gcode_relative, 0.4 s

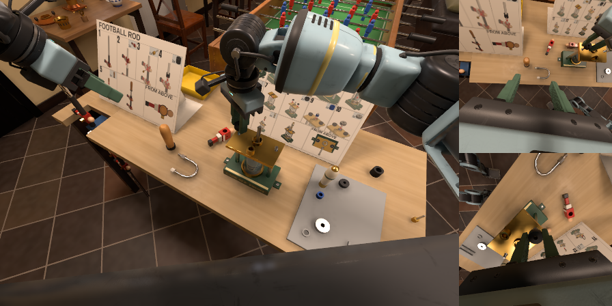R 541 -70 195, 0 0 -100, 91 41 0, 27. L 543 207 324, 35 -36 -87, -71 -71 0, 60. Base. Camera 175 -7 579, 58 -6 -81, -10 -100 0

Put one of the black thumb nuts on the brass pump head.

T1 G91 G1 X-1.4 Y0.9 Z-13.1 A0.0 B0.0 C0.0 S17.6
